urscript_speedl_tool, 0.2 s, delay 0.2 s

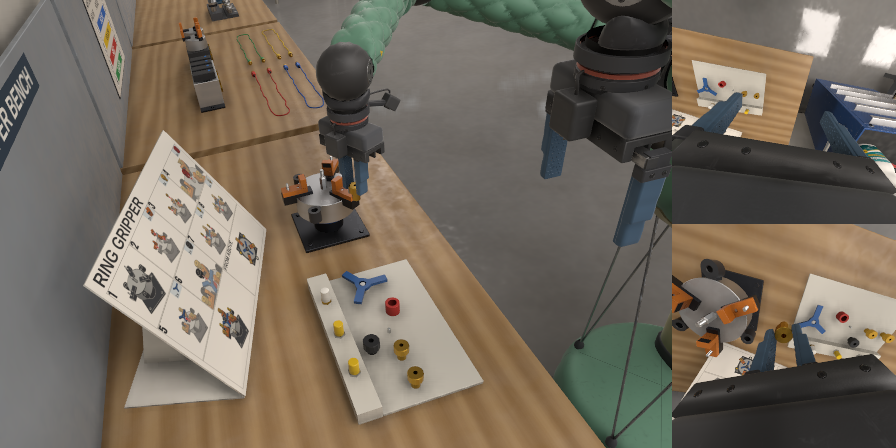R -17 509 778, 0 100 0, 69 0 -72, 24. L 216 310 419, 0 100 0, 24 0 -97, 110. Camera 686, -6 61 79, 99 10 0

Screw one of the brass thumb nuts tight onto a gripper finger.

speedl(in_tool([0.050, -0.076, 0.016, -0.01, 0.00, -0.09]), a=5) # right
rq_move(255) # right
speedl(in_tool([0.000, 0.000, 0.000, 0.00, 0.00, 0.00]), a=5) # left
rq_move(0) # left
